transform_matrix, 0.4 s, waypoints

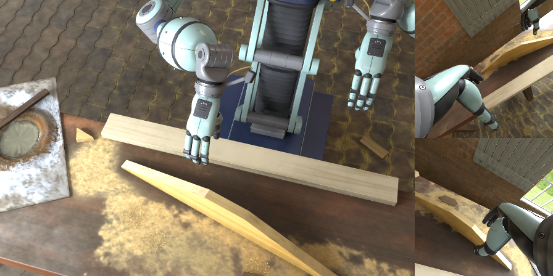R 689 -91 198, 1 10 -100, 99 -14 0, 61, tips 15 11 125, 21 87 125, 4 86 125, -12 87 122. L 475 209 267, 0 0 -100, -100 0 0, 96, tips 15 12 123, 21 -106 124, 4 -106 125, -13 -107 122. Camera 1289 66 1163, -54 -15 -83, -26 96 0
right matrix: 0.135 0.991 0.012 0.689 0.986 -0.136 0.098 -0.091 0.098 -0.001 -0.995 0.198; gripper: 0.061; thumb: 0.015 0.011 0.125; index: 0.021 0.087 0.125; middle: 0.004 0.086 0.125; ring: -0.012 0.087 0.122
left matrix: 0.001 -1.000 -0.001 0.475 -1.000 -0.001 0.004 0.209 -0.004 0.001 -1.000 0.267; gripper: 0.096; thumb: 0.015 0.012 0.123; index: 0.021 -0.106 0.124; middle: 0.004 -0.106 0.125; ring: -0.013 -0.107 0.122

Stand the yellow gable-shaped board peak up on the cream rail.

right matrix: 0.266 0.962 0.056 0.774 0.943 -0.272 0.194 -0.027 0.202 0.002 -0.979 0.142; gripper: 0.065; thumb: 0.015 0.007 0.125
left matrix: 0.000 -1.000 0.000 0.475 -1.000 0.000 0.002 0.209 -0.002 0.000 -1.000 0.268
